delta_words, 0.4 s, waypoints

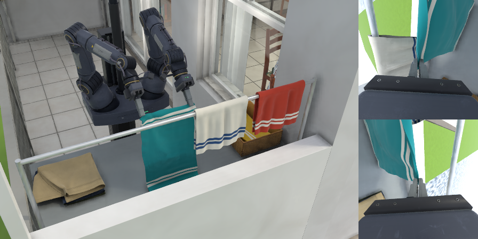R -160 908 1241, 30 70 -64, 30 -71 -63, 3. L 45 925 1337, 31 70 -65, -30 71 63, 4. Base. Camera 2143, 0 60 80, 100 0 0

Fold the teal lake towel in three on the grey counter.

R left 11 down 31 away 25 tipaway 2 tipleft 1 open 1 L left 12 down 31 away 24 tipaway 2 tipleft 1 close 3 B500500500
